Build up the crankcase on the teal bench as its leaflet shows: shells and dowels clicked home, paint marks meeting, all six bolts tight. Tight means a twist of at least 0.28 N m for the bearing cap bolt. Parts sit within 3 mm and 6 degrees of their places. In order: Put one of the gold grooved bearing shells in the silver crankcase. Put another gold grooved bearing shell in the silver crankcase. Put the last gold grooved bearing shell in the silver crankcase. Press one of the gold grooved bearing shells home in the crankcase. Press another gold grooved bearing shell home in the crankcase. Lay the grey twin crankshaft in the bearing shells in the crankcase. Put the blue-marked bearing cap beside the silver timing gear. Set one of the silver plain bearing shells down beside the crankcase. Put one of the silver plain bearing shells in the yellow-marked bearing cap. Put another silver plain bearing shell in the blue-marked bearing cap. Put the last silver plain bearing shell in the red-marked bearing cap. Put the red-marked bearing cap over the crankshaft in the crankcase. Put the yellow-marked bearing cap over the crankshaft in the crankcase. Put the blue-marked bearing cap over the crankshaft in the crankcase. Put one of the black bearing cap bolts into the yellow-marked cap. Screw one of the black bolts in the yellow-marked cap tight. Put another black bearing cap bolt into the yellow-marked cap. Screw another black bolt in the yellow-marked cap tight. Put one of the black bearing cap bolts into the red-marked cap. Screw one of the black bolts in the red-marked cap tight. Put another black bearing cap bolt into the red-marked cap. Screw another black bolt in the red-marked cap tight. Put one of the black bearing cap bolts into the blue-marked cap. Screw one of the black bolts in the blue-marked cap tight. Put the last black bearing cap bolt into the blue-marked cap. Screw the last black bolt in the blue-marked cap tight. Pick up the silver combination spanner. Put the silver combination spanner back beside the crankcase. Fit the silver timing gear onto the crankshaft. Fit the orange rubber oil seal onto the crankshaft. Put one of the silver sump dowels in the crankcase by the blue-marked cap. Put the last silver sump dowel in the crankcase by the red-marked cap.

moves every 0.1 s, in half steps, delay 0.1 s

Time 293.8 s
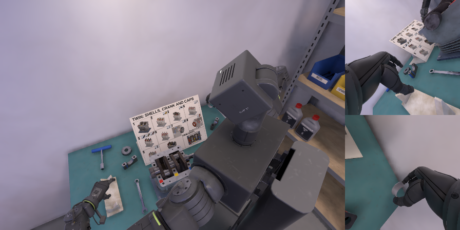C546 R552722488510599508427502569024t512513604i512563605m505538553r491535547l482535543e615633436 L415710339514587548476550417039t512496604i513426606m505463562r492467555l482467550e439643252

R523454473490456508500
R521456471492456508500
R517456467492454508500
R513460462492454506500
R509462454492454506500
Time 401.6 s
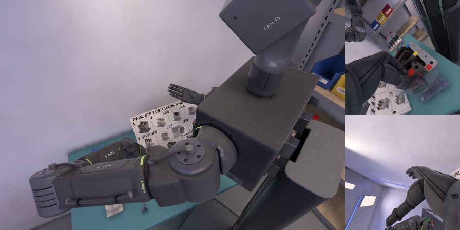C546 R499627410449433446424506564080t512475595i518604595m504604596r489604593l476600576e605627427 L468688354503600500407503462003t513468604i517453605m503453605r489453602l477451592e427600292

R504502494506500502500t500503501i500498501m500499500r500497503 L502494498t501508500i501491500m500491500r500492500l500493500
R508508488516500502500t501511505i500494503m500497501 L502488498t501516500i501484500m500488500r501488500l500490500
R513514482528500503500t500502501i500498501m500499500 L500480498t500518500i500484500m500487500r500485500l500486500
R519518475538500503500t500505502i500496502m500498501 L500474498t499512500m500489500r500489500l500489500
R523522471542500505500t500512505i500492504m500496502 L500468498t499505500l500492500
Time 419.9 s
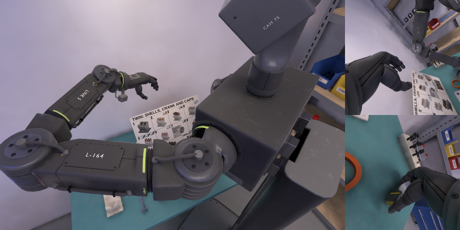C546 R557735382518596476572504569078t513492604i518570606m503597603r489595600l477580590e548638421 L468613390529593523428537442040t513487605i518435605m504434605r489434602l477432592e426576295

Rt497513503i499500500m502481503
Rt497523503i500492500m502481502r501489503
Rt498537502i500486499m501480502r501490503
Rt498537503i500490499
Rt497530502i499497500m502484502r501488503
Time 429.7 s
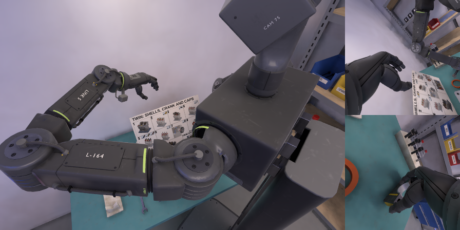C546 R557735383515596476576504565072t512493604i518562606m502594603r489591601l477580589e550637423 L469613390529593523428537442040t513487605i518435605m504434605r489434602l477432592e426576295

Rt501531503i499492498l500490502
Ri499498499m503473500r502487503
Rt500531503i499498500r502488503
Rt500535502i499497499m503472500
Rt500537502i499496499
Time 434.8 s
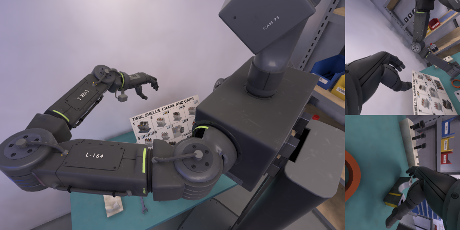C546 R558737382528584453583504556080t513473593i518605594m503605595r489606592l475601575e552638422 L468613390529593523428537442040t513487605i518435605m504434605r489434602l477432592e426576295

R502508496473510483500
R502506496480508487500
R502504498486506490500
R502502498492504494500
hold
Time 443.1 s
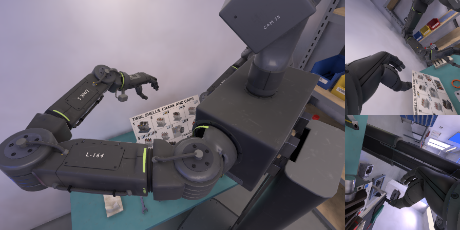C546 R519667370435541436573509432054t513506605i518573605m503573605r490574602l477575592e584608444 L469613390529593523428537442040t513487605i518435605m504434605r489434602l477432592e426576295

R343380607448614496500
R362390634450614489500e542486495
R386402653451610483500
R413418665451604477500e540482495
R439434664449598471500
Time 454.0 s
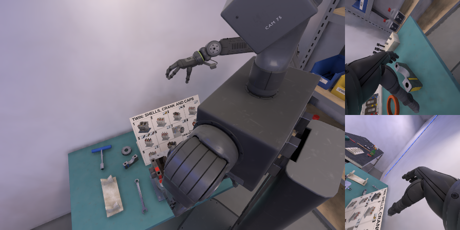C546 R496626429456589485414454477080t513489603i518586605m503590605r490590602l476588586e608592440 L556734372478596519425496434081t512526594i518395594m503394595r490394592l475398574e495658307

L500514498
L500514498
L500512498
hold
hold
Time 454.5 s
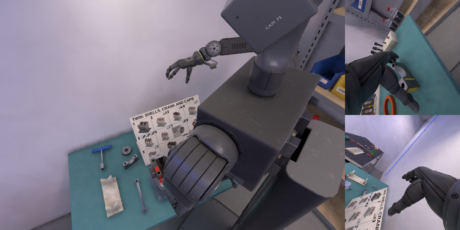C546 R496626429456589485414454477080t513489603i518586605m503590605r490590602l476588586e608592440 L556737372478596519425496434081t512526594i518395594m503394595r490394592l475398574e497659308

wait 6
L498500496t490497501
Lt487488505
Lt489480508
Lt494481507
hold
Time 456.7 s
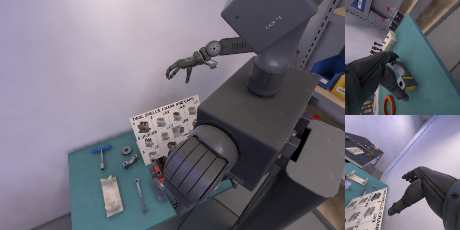C546 R496626429456589485414454477080t513489603i518586605m503590605r490590602l476588586e608592440 L556738372478596519425496434081t496505601i518395594m503394595r490394592l475398574e497659308

Lt495503498
Lt492501496
Lt495498498
L502498498t510508500i500503502m500503502r500502502l501502502
L504498500500504500500t522518497i500501501m500501501r500501501l500501501
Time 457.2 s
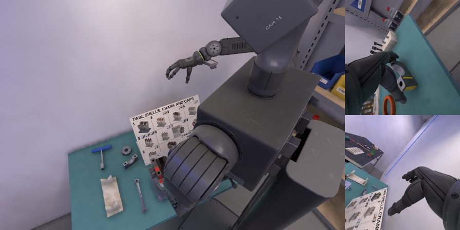C546 R496626429456589485414454477080t513489603i518586605m503590605r490590602l476588586e608592440 L556738372478596519425496434081t489506599i518395594m503394595r490394592l475398574e497659308

L506498502500506500500t520518496i500501501
Lt511511495
Lt504504497
Lt502501499
hold
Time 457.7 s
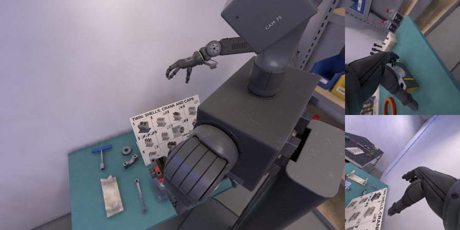C546 R496626429456589485414454477080t513489603i518586605m503590605r490590602l476588586e608592440 L557738372478596519423496436081t511525595i518396595m503396596r490395593l475399575e497658309

hold
Lt501496503i500506504m500506504r500507504l501504504
Lt500490506i500511507m500511507r500512507l501509508
Lt500489507i500513508m500513508r500513508l501510509
Li500512506m500513505r500512505l500510508
Li500513504m500498498r500498499l500509506
Lt500490503i500503501m500502500r500501500l500505503
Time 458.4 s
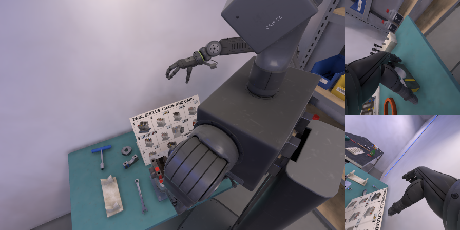C546 R496626429456589485414454477080t513489603i518586605m503590605r490590602l476588586e608592440 L557737372479596520423496436081t512516601i518410604m503406604r490408601l476410584e497658309

Lt500475506i500505502m500507502
Lt501462504i500512502m500513503r500504501
Lt501460502i499516502m500515502r500506502
Li499513501m501519502r501508502
Li500505501m502523503r502511503
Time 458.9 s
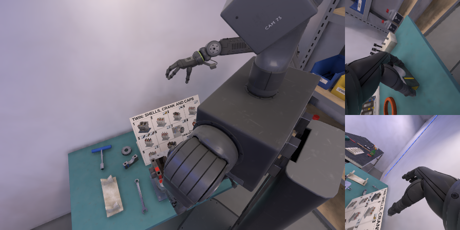C546 R496626429456589485414454477080t513489603i518586605m503590605r490590602l476588586e608592440 L557737372478596519423495436076t513503605i518426607m502402602r488404599l477416588e497658309

Lt499468500i500501500r502512503
Lt498468500
Lm503524503
hold
Lt497468500r503512504
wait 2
Lt496469500i499501500r503514504
hold
L502498498
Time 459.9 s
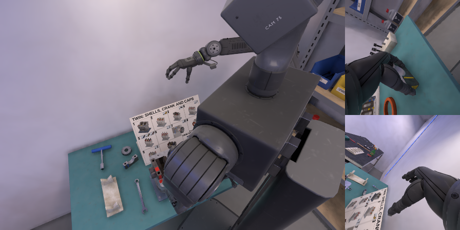C546 R496626429456589485414454477080t513489603i518586605m503590605r490590602l476588586e608592440 L557737372478596519423495436075t513502605i518428607m502401602r488403599l477416588e497658309

L502494498
L502492498t495469500m503525503r503515504
L500490498
L500488498
L500488498
L500486498
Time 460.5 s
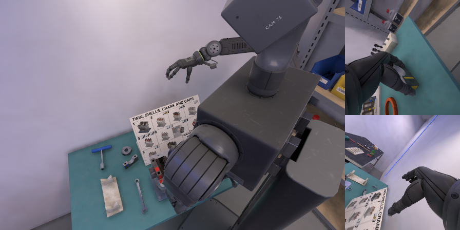C546 R496626429456589485414454477080t513489603i518586605m503590605r490590602l476588586e608592440 L557736372478596519423495436075t512503605i518428607m503401602r489403599l477416588e496658309

L500486498t495470500r503516504
L500486498
hold
L502494498
hold
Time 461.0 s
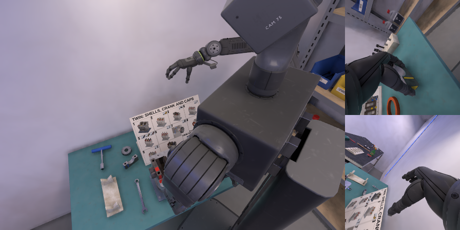C546 R496626429456589485414454477080t513489603i518586605m503590605r490590602l476588586e608592440 L557734372478596519423496436075t512503605i518428607m503402602r489404599l477416588e495658309

hold
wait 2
Lt495471500i498501500r502517505
hold
hold
Li500495500m503525503r503517504
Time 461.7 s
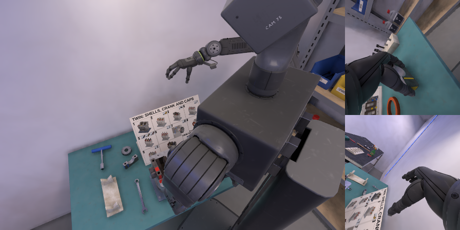C546 R496626429456589485414454477080t513489603i518586605m503590605r490590602l476588586e608592440 L557734372478596519423496436075t511503605i517428607m503402602r489404599l477416588e495658309

Li501489499
Li501485497
Lt497470501i500485496
Lt497470501i500485495r501517504
Li500495499m501524503
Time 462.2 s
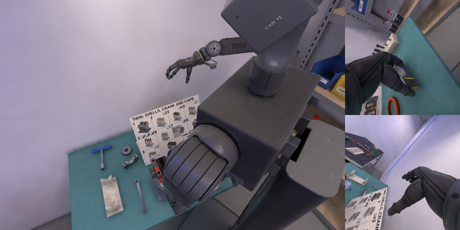C546 R496626429456589485414454477080t513489603i518586605m503590605r490590602l476588586e608592440 L557734372478596519423496436081t511504605i518412604m504402603r491404599l477416588e495658309

Li500501500
Lt497469501i500503501r501516504
hold
hold
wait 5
R500498494t500507501i500499500m500497500r500497500l500498501 L500478496
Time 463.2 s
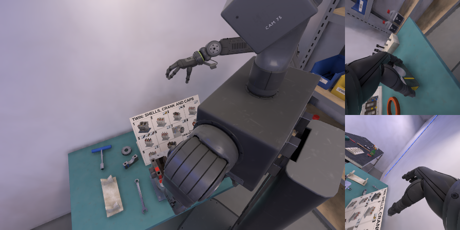C546 R496626429456589485414454477080t513489603i518586605m503590605r490590602l476588586e608592440 L557734372478596519423496436081t511505605i518413605m504403603r490405599l477416588e495658309

R500496492t500512501i500494500m500492500r500492500l500494503 L500458496500500498500e476496503
R500496490500498502500t500516501i500491500m500487500r500488500l500492504 L498432502500496494500
R498494488t500513500i500493499m500487500r500488500 L496418510498494486500
R498494486498496502500t500513500i500492499m500488500r500488500l501494503 L495420520497488478500
R496494486500496502500t500506500i500490499m500488500r500488500l501491502 L493430530495486472500
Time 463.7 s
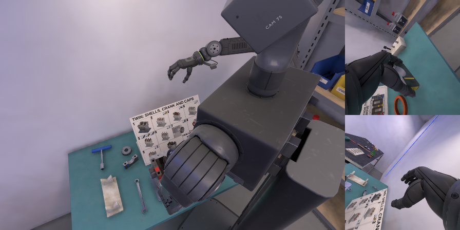C546 R496625428455588484415453477056t513507604i518575606m503575605r490576602l476580590e608592440 L557724373483597518424499434081t511505605i518413605m504403603r490405599l477416588e490658308

R496494486500496504500t500505500i500496500m500495500r500495500l500491502 L491442534495484466500
R498494484i500495500m500496500r500495500l500493501 L489446538493482464500
R498494484498496502500t500507500m501500500l500496500 L487448538493482464500
R498494486498496502500t500501500i500498500m500498500r500498500l500499500 L485448536493480464500
R498494486t500504500i500497500m500498500l500498500 L485446534495482464500e470488511
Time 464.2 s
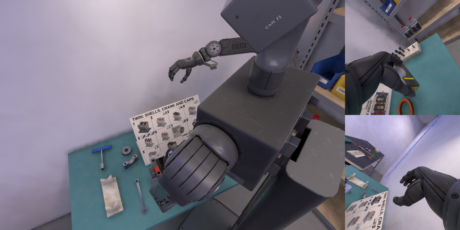C546 R495624426454587483417451475039t513515604i518566605m504567605r490566602l477569592e607593440 L556712381504599513434512426081t511505605i518413605m504403603r490405599l477416588e484656310

R498494486500496504500t500498500i500499500l500499500 L483446537495482464500
R498494486t500498500 L481446537495482464500
R498494486500496504500 L479448535493480464500
R498494486 L479446533493480464500
R496494486500496502500 L479446533495482464500
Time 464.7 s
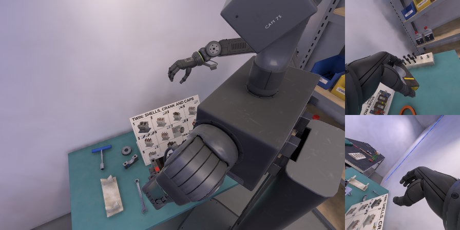C546 R494624424453586481418449473038t513514604i518565605m503565605r490566602l477568592e607593440 L553703388525596510448523418081t511505605i518412605m504403603r490405599l477416588e478654311

R496494486500496502500 L477446531495482464500
R496494486500496502500 L475446531495482464500
R498494486 L473448529495482464500
R498492486498496504500 L471448527495482464500
R498492486 L469446525495482462500
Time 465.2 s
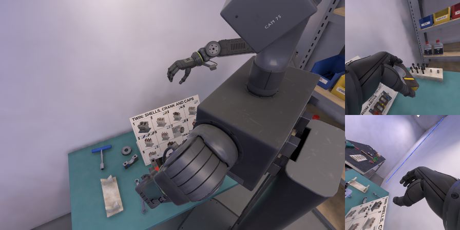C546 R494623422452585480420448471039t513514604i518565605m503565605r490566602l477568592e606594440 L548691395550586511468530410081t511505605i518412605m503403603r490405599l477416588e473652312

R498494484 L467448523497482462500
R498494484500496502500 L465448523497482462500
R496494484500496502500 L463448521497484462500
R496494486500496504500 L461448519497484462500
R498494486 L459450519497484462500
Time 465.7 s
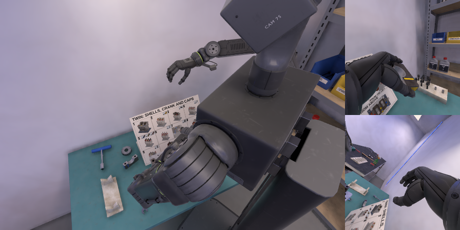C546 R493621420451584478422446469039t513514604i518565605m503565605r490566602l477568592e605594440 L542680401569570516488533406081t511505605i518412604m503403603r490405599l477416588e467649311

R498494486500496502500 L456450517499484462500
R498494486500496502500 L454452515499484462500
R498494486500496502500 L452452511499486462500
R498494486498496504500 L450454511499486462500
R498494486 L446454510501486462500e435432534
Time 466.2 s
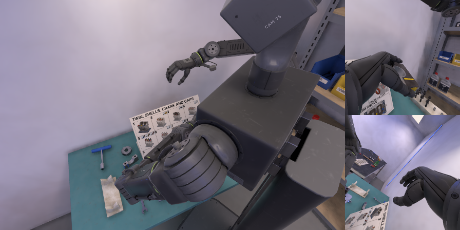C546 R492621418450583477423445468039t513514604i518565605m503565605r490566602l477568592e605595441 L534671405582552523506533406081t510505605i518411604m503403603r490405599l477416588e458643312

R498494486 L442454508501486462500
R498494486500498502500 L440454504503486462500
R498492484500496502500 L442454502503488462500
R498492484500496504500 L440456500505488460500
R498492486500496504500 L438456498505490460500
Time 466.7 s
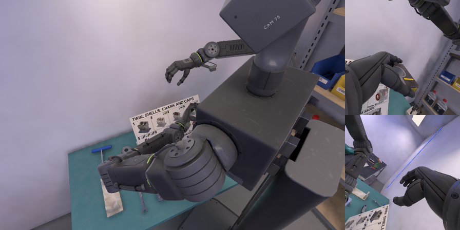C546 R492620416449582475425443467039t513514604i518565605m503565605r490566602l477568592e604595441 L523661407590528532524529407081t510505605i518411604m503403603r489405599l477416588e447631316

R498494486 L436458496505490460500
R496494486500496502500 L432458492507490462500
R496494486500496502500 L430458488509490462500e480478487
R498494486500496502500 L428458486509492462500
R498494486500496502500 L428460486511492460500
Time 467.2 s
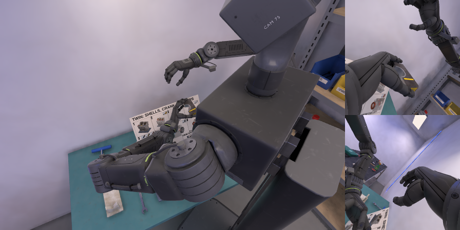C546 R491618413448581473427441465039t513514604i518565605m503565605r490566602l477568592e603596441 L507651407592498540540523411081t510504604i518411604m503403603r489405599l477416588e442626314

R498494486498496504500 L426460486511492460500
R498494486 L425462482513492462500
R498494486 L425462480513494462500
R498494486500496502500 L423462476515494462500
R498494486500496502500 L423462474517496461500
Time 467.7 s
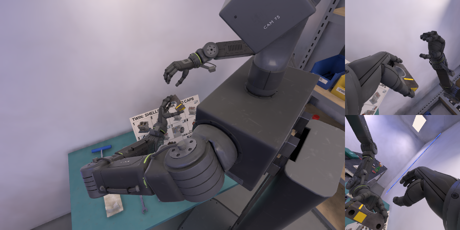C546 R490617411447580471429440464039t513514604i518565605m503565605r490566602l477568592e602597441 L491642404585470544550518415081t510504604i518411604m503403603r489405599l477416588e439624309

R498494488500496504500 L429464474517496465500
R500494488 L437470476515498470500
R500496490500498502500 L453476479511498478500
R500496492 L466482485510498484500e496496496
L482488491506498490500
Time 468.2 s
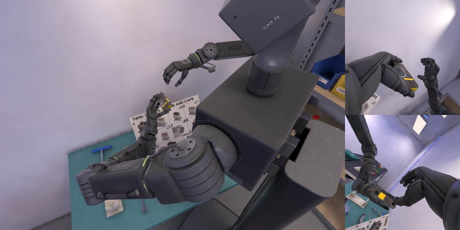C546 R490617409446579470431438462039t513514604i518565605m503565605r490566602l477568592e602598442 L478636399575449541555515418081t510504604i518411604m503403603r489405599l477416588e438623305

hold
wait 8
L502496496
hold
hold
hold
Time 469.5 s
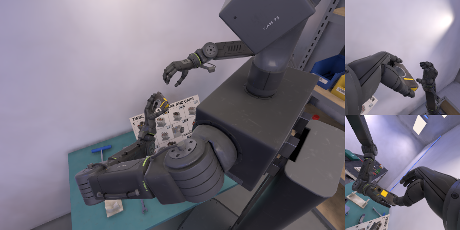C546 R489616409446579470431438462039t513514604i518565605m503565605r490566602l477568592e601598442 L476635399573446541556514418081t510504604i518411604m503403603r489405599l477416588e438623305

R500500496
R498504494500500502500
R498508492
R496510492
R496510492500500502500
R496512492
R496512490500500504500
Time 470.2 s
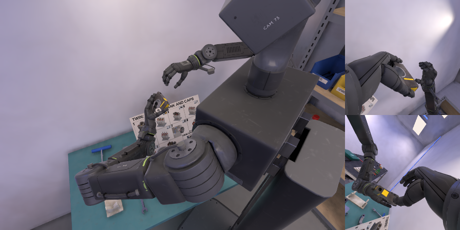C546 R489618409445578470432438462039t513514604i518565605m503565605r490566602l477568592e601600442 L476635399573446541556514418081t510504604i518411604m503403603r489405599l477416588e438623305

R494512490
R494512490498500504500
R494512492
R494512492
R494510492500500502500
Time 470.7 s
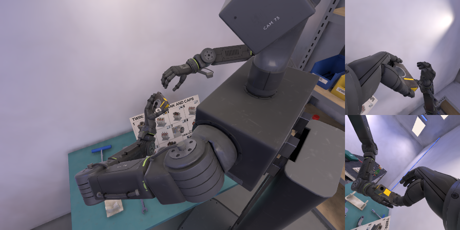C546 R487621407444577469433436463039t513514604i518565605m503565605r490566602l477568592e600602441 L476635399573446541556514418081t510504604i518411604m503403603r489405599l477416588e438623305

R496512492
R496512492500500502500
R496512492500502502500
R494512492500502504500
R494512492
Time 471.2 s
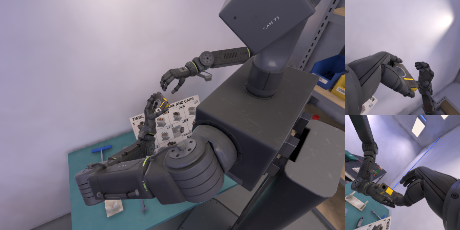C546 R486623407443576469434435463039t513514604i518565605m503565605r490566602l477568592e598604441 L476635399573446541556514418081t510504604i518411604m503403603r489405599l477416588e438623305

R494512492
R496510492500500502500
R496510490
R496510490498500502500
R494512492
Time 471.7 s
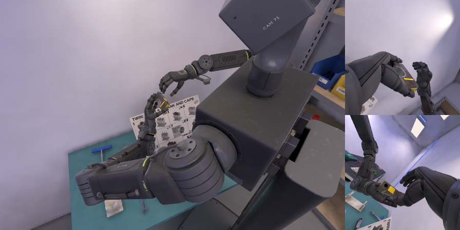C546 R484626405441575469435434463039t513514604i518565605m503565605r490566602l477568592e597607441 L476635399573446541556514418081t510504604i518411604m503403603r489405599l477416588e438623305

R494512492500500502500
R494512492500500502500
R494510492
R494510492
R494510492
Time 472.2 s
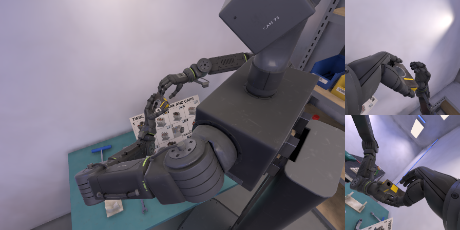C546 R483629404440574469436432464039t513514604i518565605m503565605r490566602l477568592e596609441 L476635399573446541556514418081t510504604i518411604m503403603r489405599l477416588e438623305

R494510492
R494508492
R492508490
R492508490
R492510492
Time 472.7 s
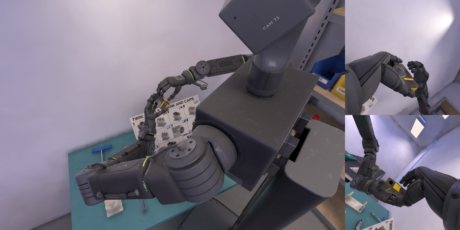C546 R481631403440574469436432464039t513514604i518565605m503565605r490566602l477568592e594611440 L476635399573446541556514418081t510504604i518411604m503403603r489405599l477416588e438623305

R492510492
hold
R498502494500500502500
R500500496
hold
